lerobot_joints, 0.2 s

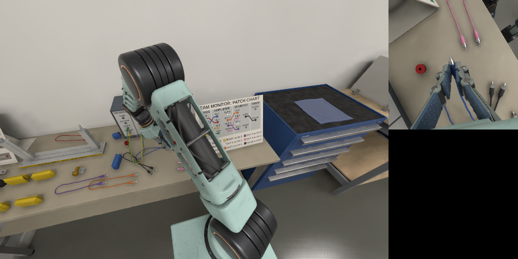R joints -29 41 -4 94 -15 60 142, 479 145 106, -10 -34 -93, -96 29 0, 10. Torso joints 419. Base. Head -14 46. Camera -2 116 706, 67 -17 -72, -25 -97 0
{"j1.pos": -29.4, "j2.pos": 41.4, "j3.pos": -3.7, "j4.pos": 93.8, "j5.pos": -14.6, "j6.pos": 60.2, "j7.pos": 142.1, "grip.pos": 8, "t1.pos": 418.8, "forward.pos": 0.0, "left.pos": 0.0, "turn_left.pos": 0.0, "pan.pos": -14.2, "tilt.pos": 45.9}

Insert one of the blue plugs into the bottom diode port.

{"j1.pos": -26.8, "j2.pos": 33.4, "j3.pos": -5.0, "j4.pos": 98.2, "j5.pos": -15.2, "j6.pos": 63.3, "j7.pos": 137.1, "grip.pos": 0, "t1.pos": 418.7, "forward.pos": -0.1, "left.pos": 0.0, "turn_left.pos": 0.0, "pan.pos": -14.2, "tilt.pos": 45.8}
